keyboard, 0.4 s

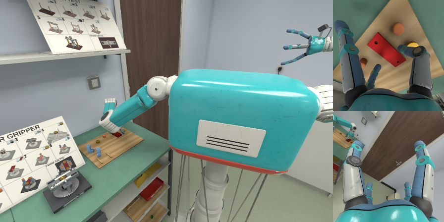R 575 48 781, -79 14 59, 61 8 79, 126, tips 0 -73 123, 72 0 123, 0 72 123, -72 0 123. L -372 624 926, -1 100 -1, 59 1 81, 56, tips 0 35 123, 92 0 112, 0 -35 123, -96 0 109. Base. Camera 668, 0 45 89, 100 -1 0

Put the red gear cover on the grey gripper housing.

L> f18 i1 e1
